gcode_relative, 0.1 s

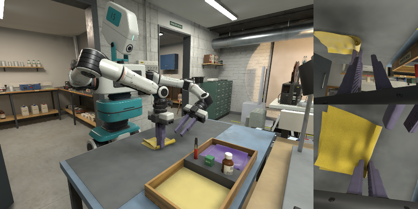R 429 -31 24, 0 0 -100, 100 -3 0, 10. L 470 66 70, -13 -82 -56, 98 -1 -21, 26. Base. Camera 892 -532 364, -68 70 -20, 72 70 -1

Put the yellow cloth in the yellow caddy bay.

T1 G91 G1 X0.7 Y-2.0 Z-0.4
